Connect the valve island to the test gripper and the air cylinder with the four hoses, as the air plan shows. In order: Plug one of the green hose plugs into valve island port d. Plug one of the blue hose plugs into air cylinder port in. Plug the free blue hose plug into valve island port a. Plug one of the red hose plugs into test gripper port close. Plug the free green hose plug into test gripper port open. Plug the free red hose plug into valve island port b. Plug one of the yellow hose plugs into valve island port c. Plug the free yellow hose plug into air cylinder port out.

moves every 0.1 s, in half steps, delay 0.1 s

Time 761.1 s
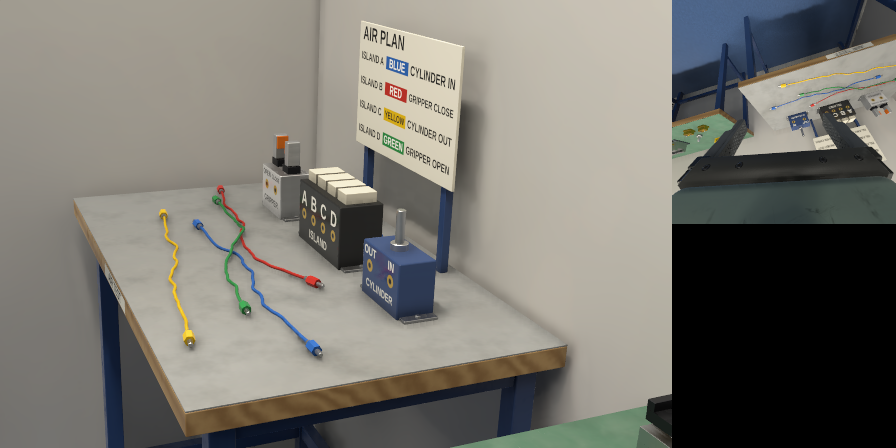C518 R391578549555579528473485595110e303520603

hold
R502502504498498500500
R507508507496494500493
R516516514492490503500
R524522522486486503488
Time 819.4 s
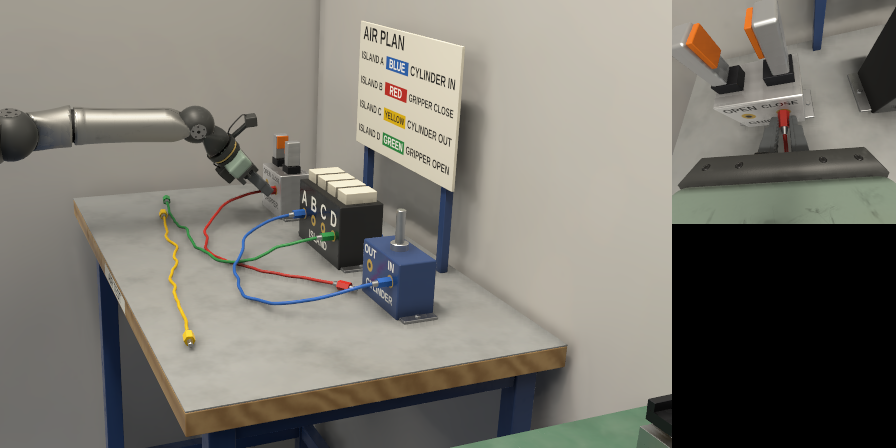C518 R470643740562569537539513409014e351602681

R490498497
hold
hold
R487498495
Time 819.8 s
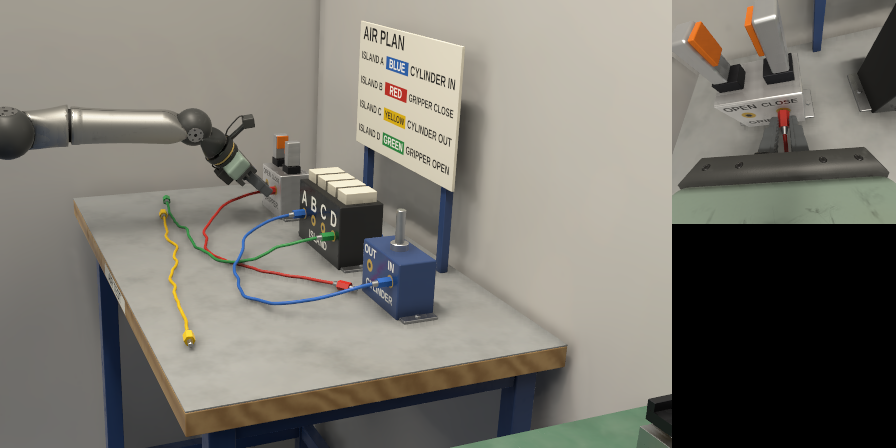C518 R470643740563568538540514409014e349602682

R481498492
R473498489
R470498487
R474500487
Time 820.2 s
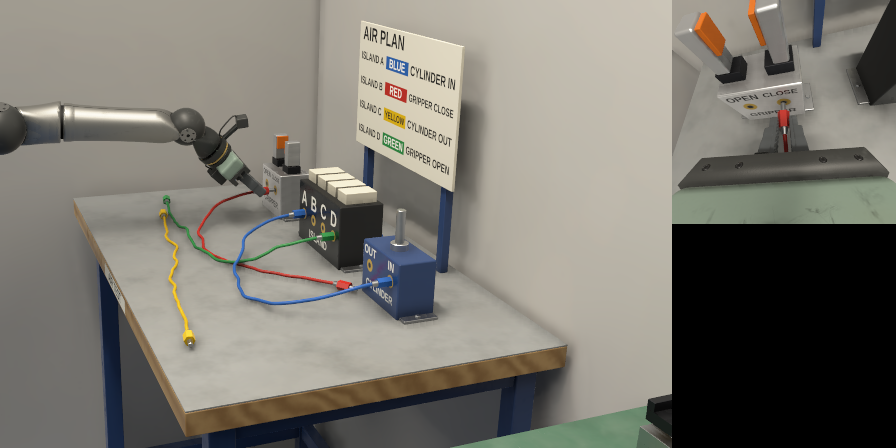C518 R465643738563568538540514410014e345600684

R479500490
R487500495
R496500498
hold
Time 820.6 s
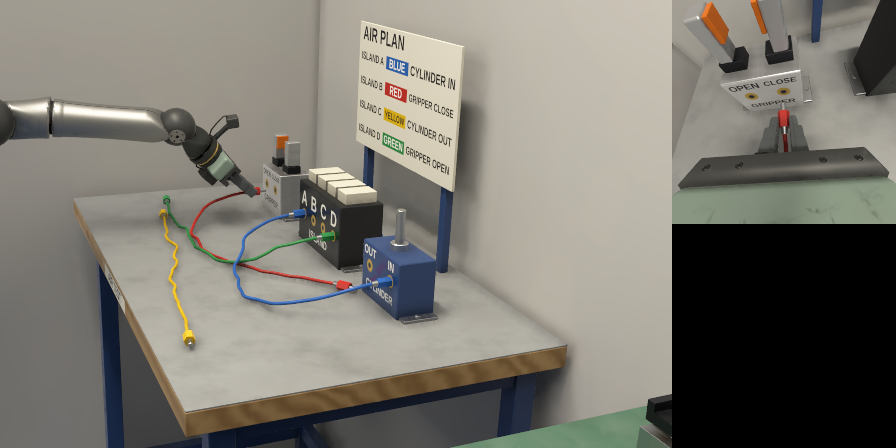C518 R462643737563568538540514410014e339597686

hold
R502500500506500503500
R504500502513500507500
R510500501517500508500
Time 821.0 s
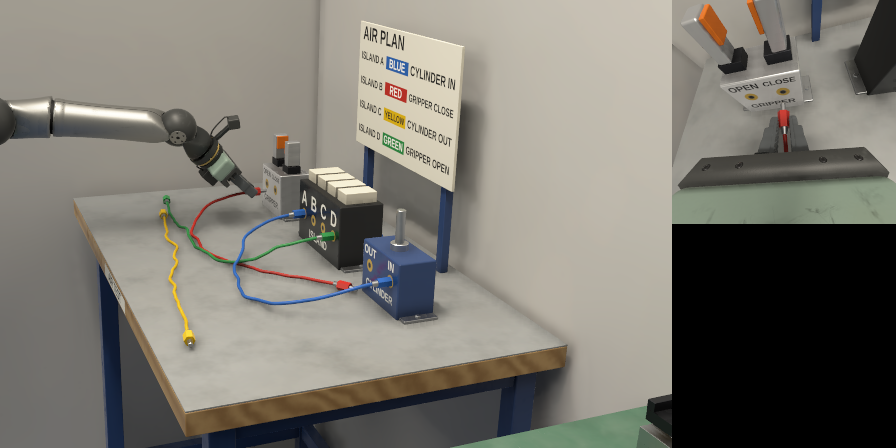C518 R462643737561568540540517410014e340597685

R513500505521500510500
R519498508515500506500
R523500510506498503500
R521502510
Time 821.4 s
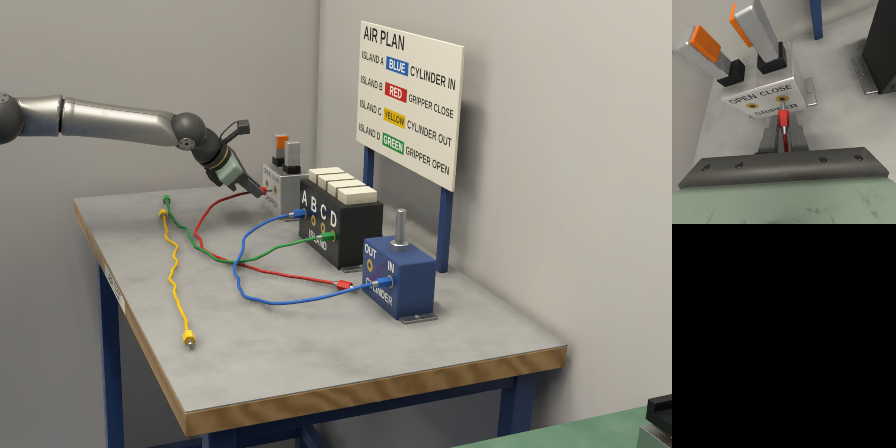C518 R466643738558566548538530413014e345595683

R519500508
R515500506
R513500505
R508500503
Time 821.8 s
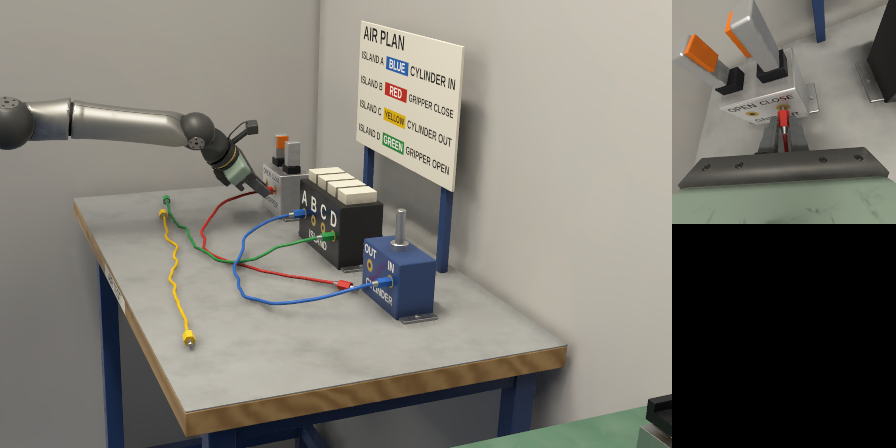C518 R469643739557566549539531413014e350597681

hold
hold
R513500505
R517500506
R521500508502502498500
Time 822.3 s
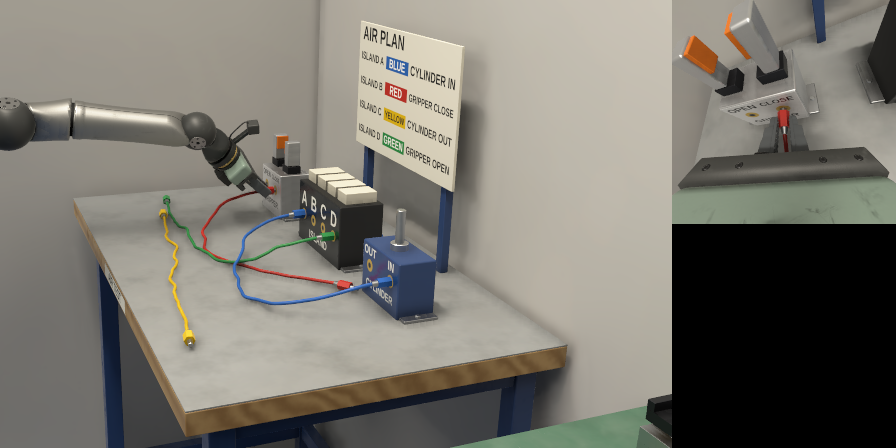C518 R469643739557566549539531413014e352597680

R525500509
R519500506
hold
hold
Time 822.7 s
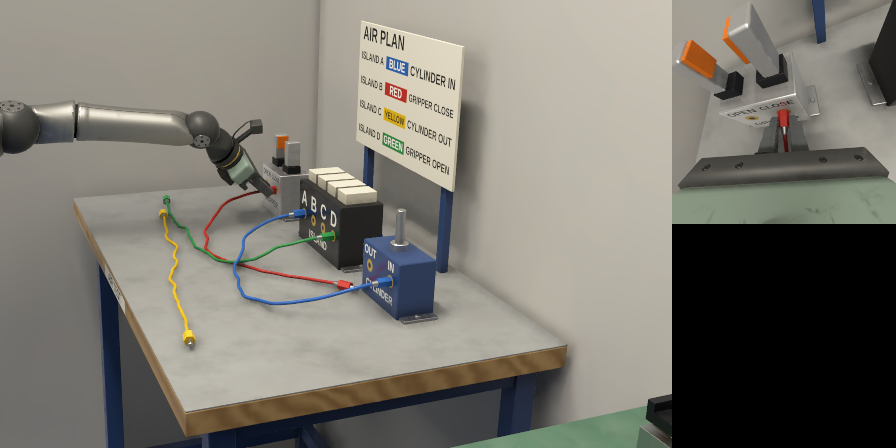C518 R470643740556567548538531413014e354598679

R506500503
R498500498
R496500496
hold
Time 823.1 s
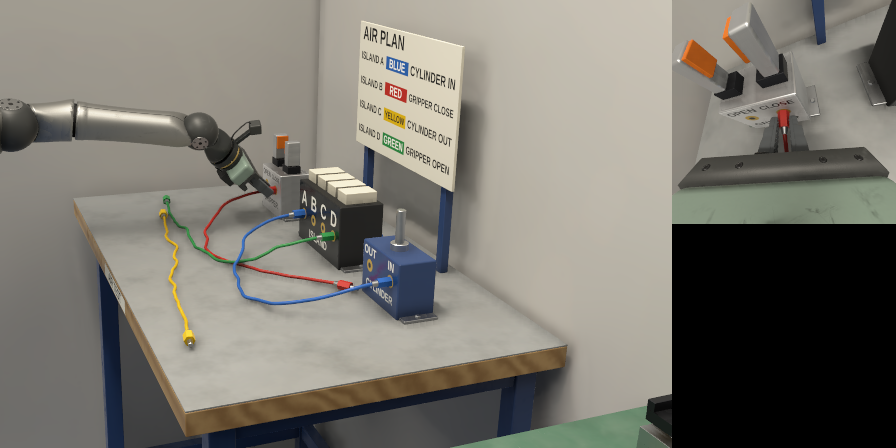C518 R470643740557566549538531413014e352597680

hold
R498500496500500500516
hold
hold
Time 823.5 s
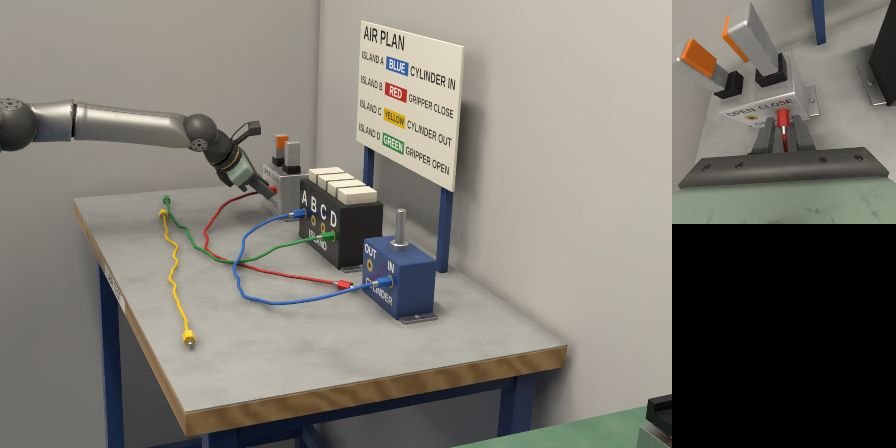C518 R470644740557565549539531413030e352597680

hold
hold
hold
R494492497e488500505
R485482490
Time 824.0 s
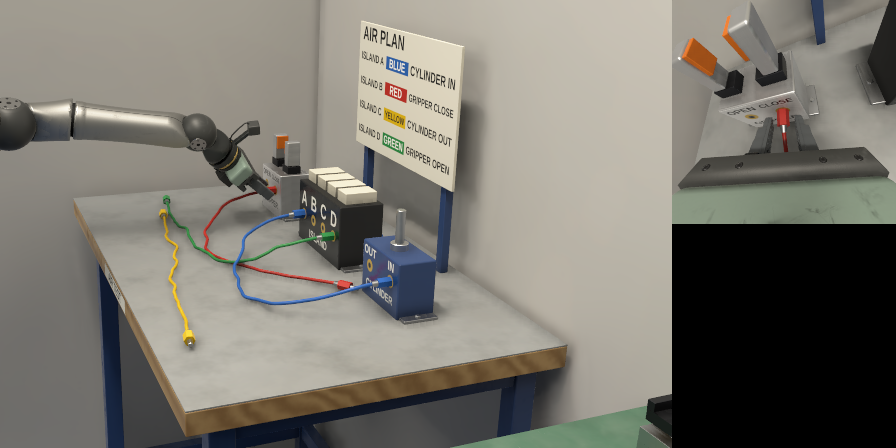C518 R470643739557565549539531413030e351597680

R474468479
R465452470
R458436466
R456426466498500500505
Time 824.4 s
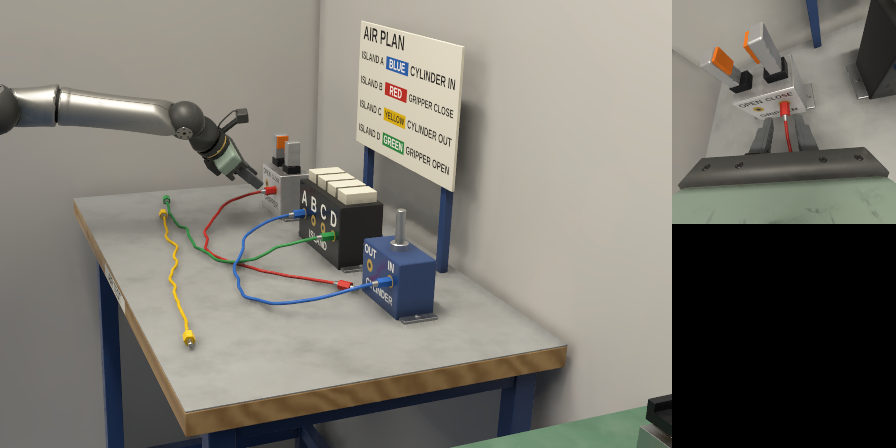C518 R463634734557565549539532413030e344590682

R457424472e451448497
R463428478498502500506e457458496
R474446485e471468495
R483464490500500500500e483478496
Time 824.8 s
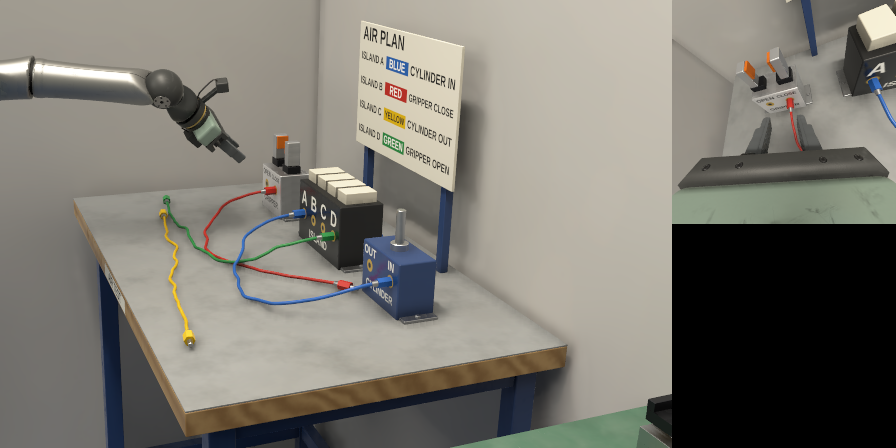C518 R454618729558566549538531413036e333579682

R491484495
R498494498
hold
hold
hold
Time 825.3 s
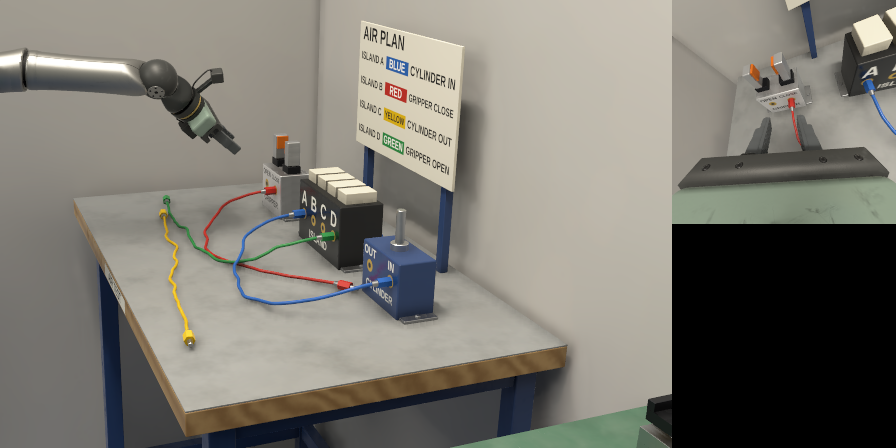C518 R453615728558566549538531413036e330576681

R502502502
R506504503502498498500
R513508505504496496500e511492493
R519512504505494491500e517484488
R523512506507494489500e520480484
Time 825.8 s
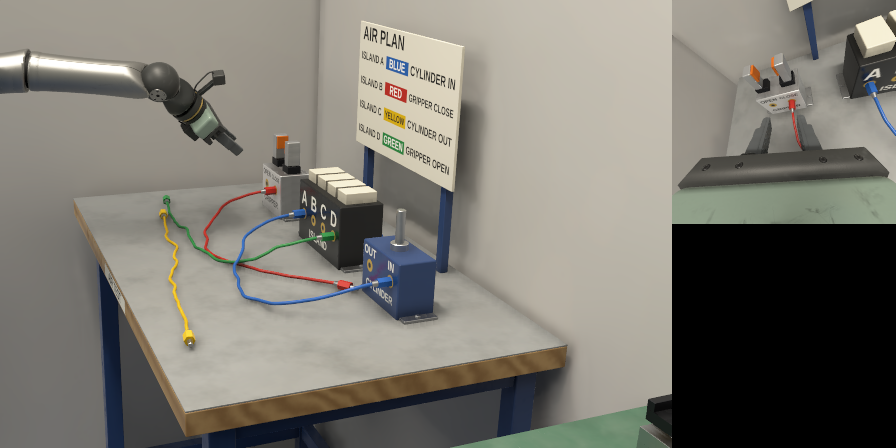C518 R454616728558564550540531414036e332575681

R525516507507496487500e524480481
R527514507506496485500e526476477
R525514507504498483500e527472475
R523514506502500482500e527470471
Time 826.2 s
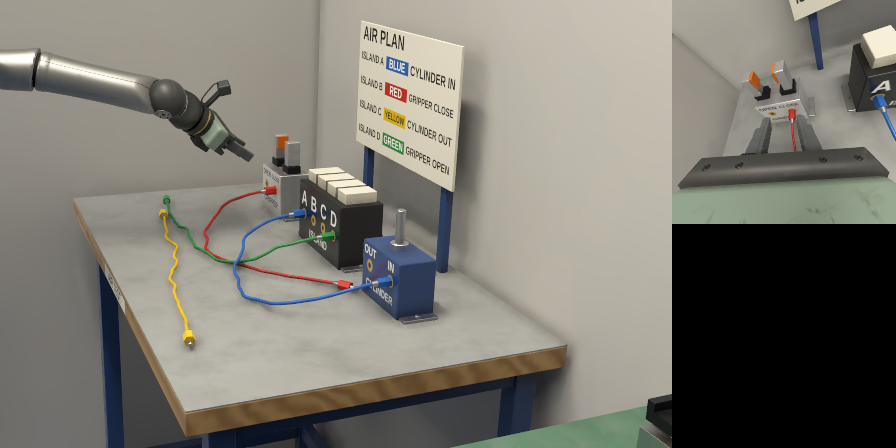C518 R460619730562555556547531417036e337571676

R517512504500504484500e527468469
R510510503499506486500e526466465
R500508502493506489500e524464463
R490508503489508493500e522464461
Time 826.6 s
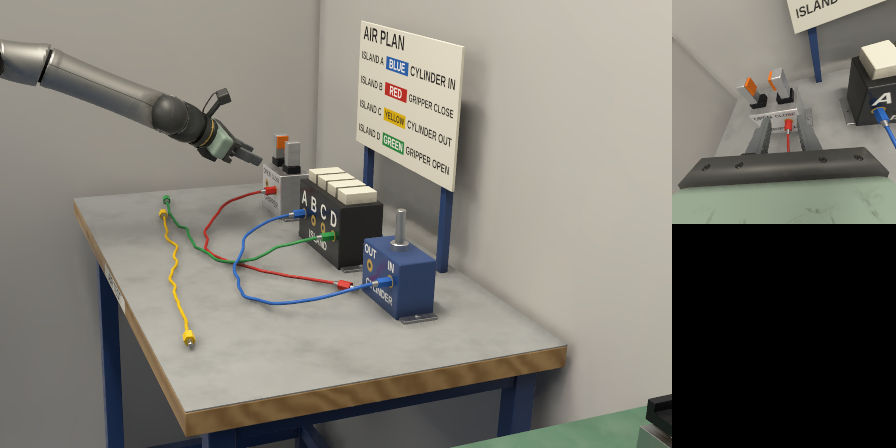C518 R464622731569547555548526416036e343564670

R480504504486506498500e520464460
R469502507482504500500e516464458
R459498508482502504500e514464458
R449496511481498508500e512466459
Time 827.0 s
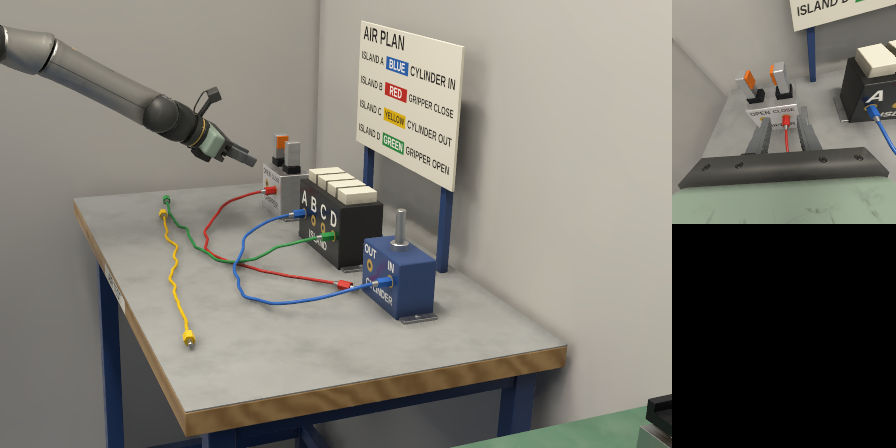C518 R461623732573549547545517412036e347556661

R445492512481494510500e508470463
R443492514481490510500e506474465
R445490512483490510500e505476469
R451488511485490510500e503480475
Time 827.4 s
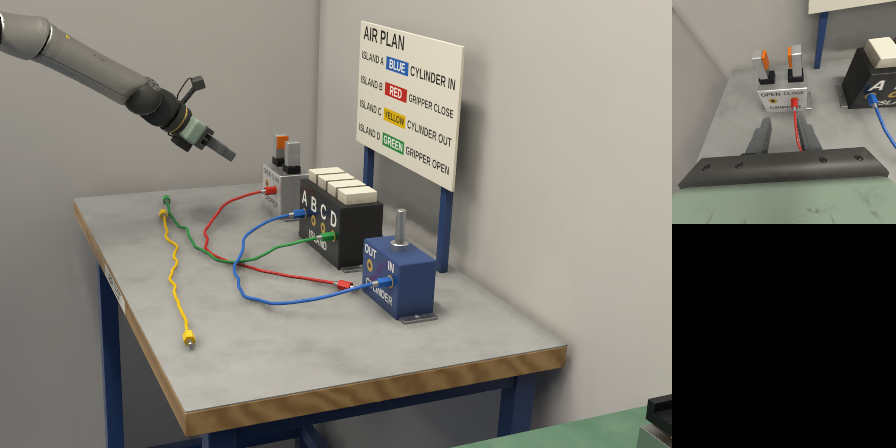C518 R448622735568560541548505412036e348549653

R459488510489490507500
R471490507492492505500
R482496504
R494498501498498502500
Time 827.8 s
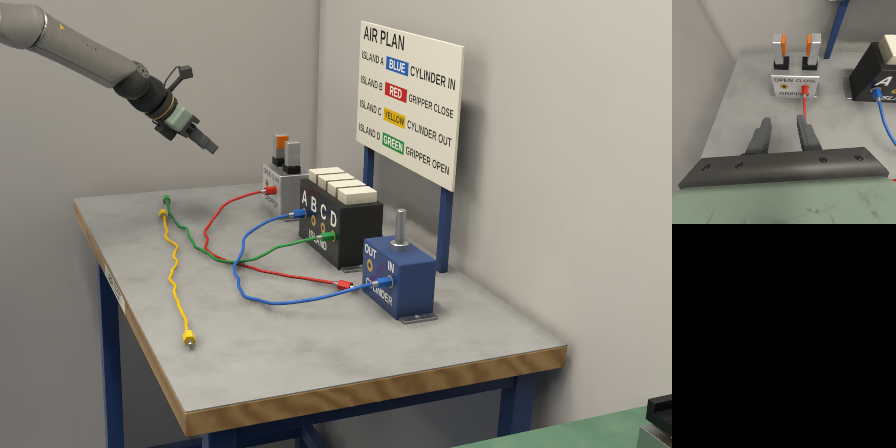C518 R438619737562568540554500416036e348546649

hold
hold
hold
R496504504500496500500
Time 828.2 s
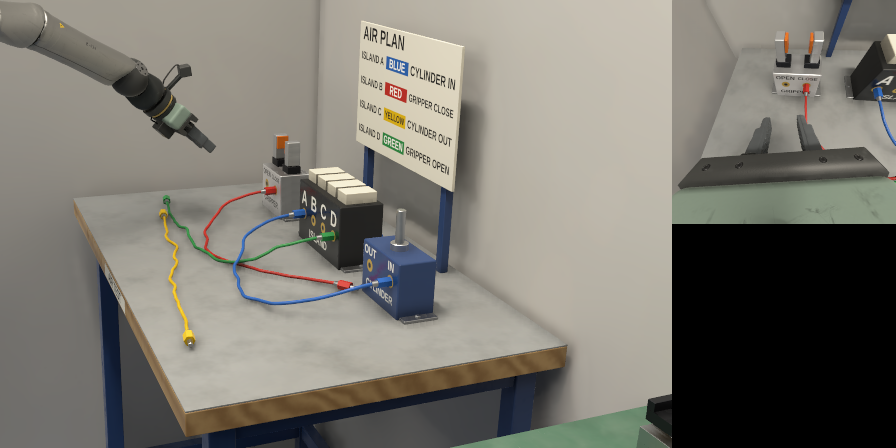C518 R438619737561568540554500416036e349545648

R491508507500490500500
R485514512498484500500
R479518514498478500500
R474526519498470502500
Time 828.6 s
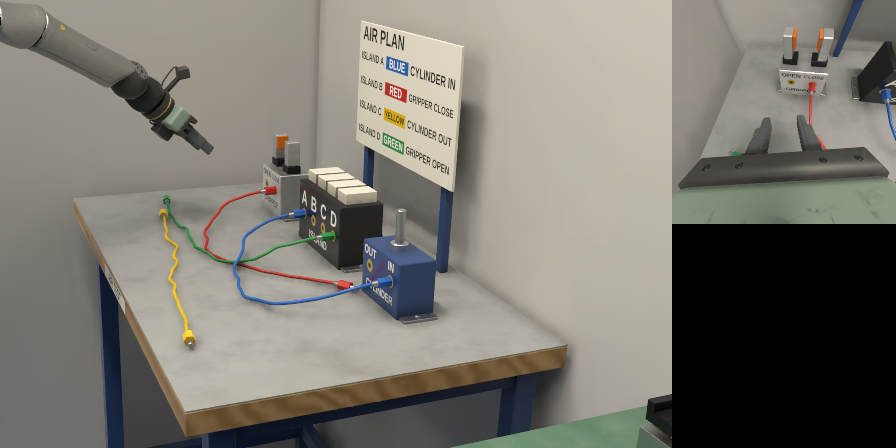C518 R436620738559569543559500419036e350545647

R468528523496466502500
R466528524496464502500
R464530524498462502500
R466530522498464502500
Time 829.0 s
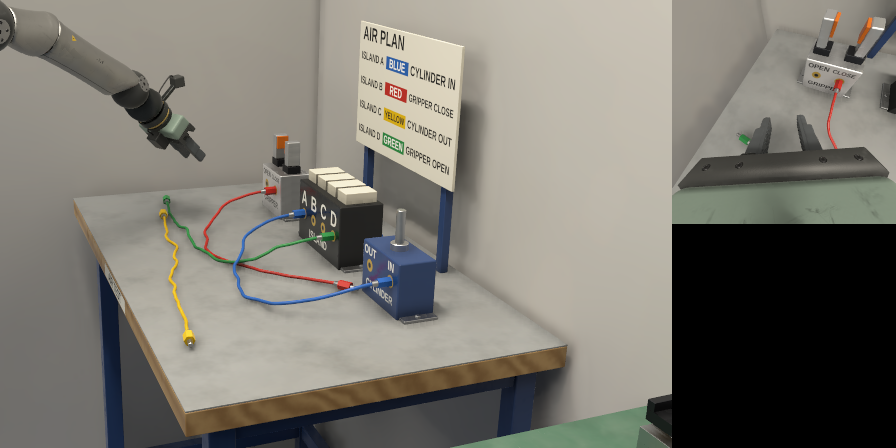C518 R430625743547570553576498435036e359547642

R464528522496464502500
R464526524496464502500
R466526522498464502500
R464526522498462502500
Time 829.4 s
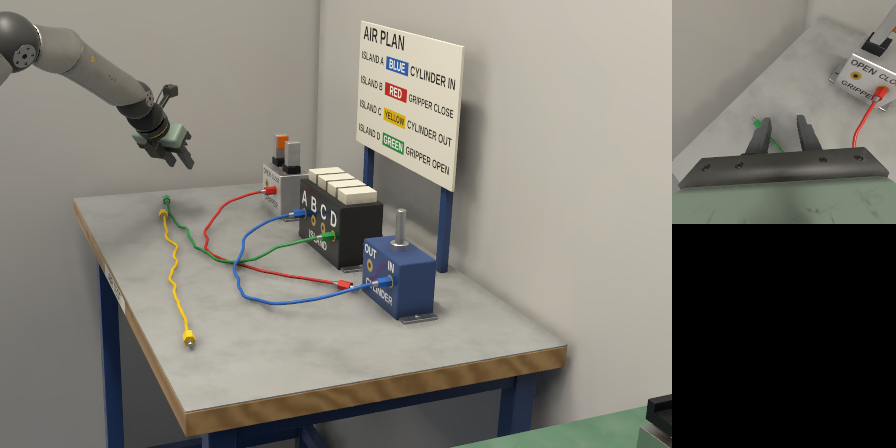C518 R421633748528573563592498461036e371554636

R464524522496464502500
R468522520498468502500
R471518515498474502500
R481512510498482502500
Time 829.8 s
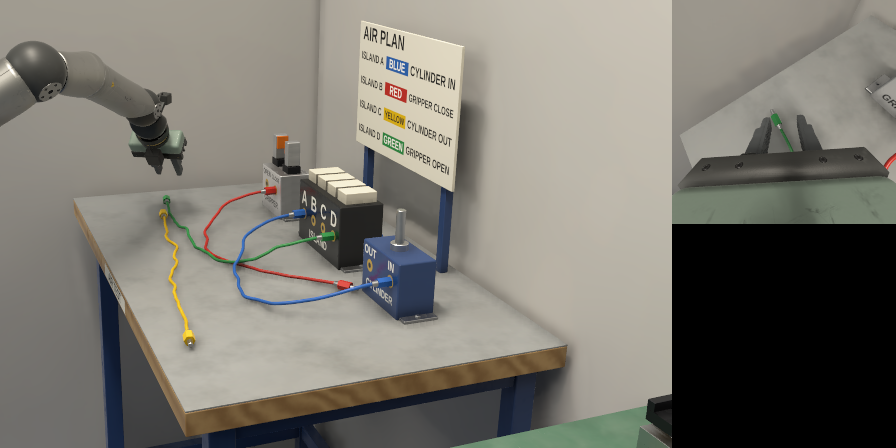C518 R413638753509574566599499487036e382565632

R487508507500488502500
R494504503
R498502500500498500500
hold
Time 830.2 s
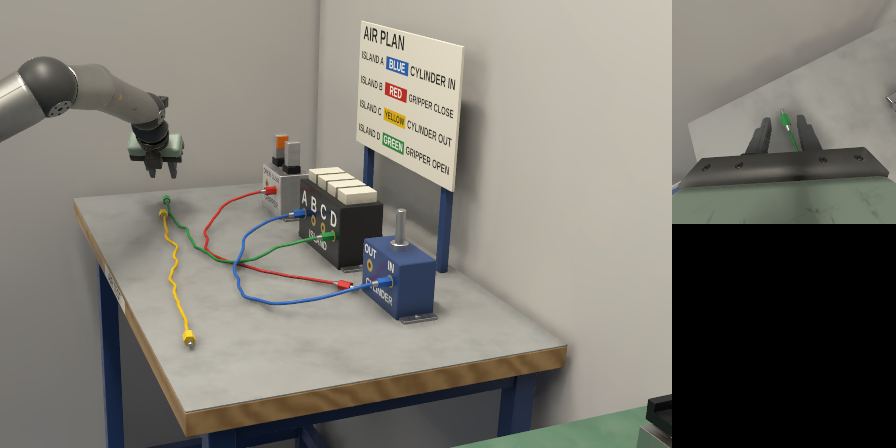C518 R410640755502575567600500497036e385570632

hold
R500512504
R501526508
R503544514
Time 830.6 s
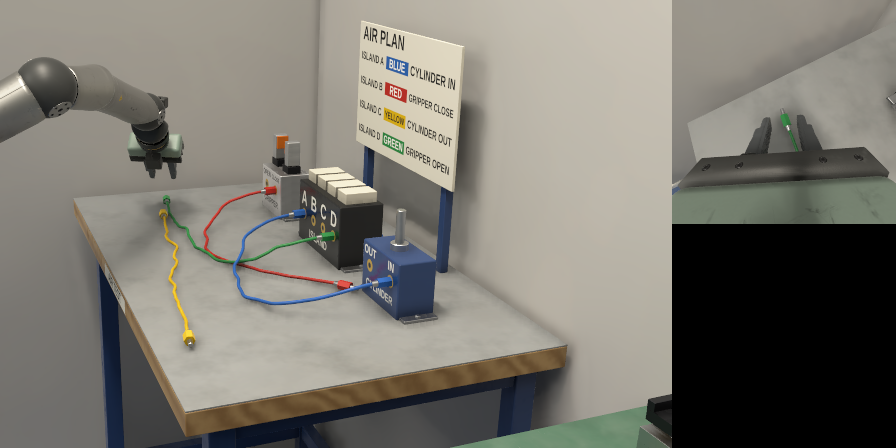C518 R410640755502575566600500498036e385571633

R504554516
R502554516
R499542512500502500500
R501528506
